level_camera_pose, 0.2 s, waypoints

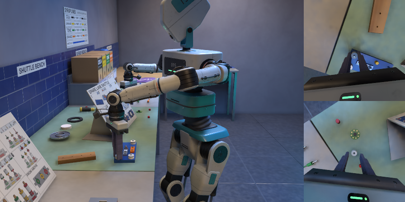R -164 516 1984, -1 100 0, -60 -1 -80, 44. L -151 537 1172, 0 100 0, -51 0 86, 24. Base. Camera 565, 0 24 97, 100 1 0
R459629746499600500440499420044 L462634543500600500449500586024 B500500500

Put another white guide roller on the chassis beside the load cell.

R459629746499600500439499421044 L462635543500600500449500586039
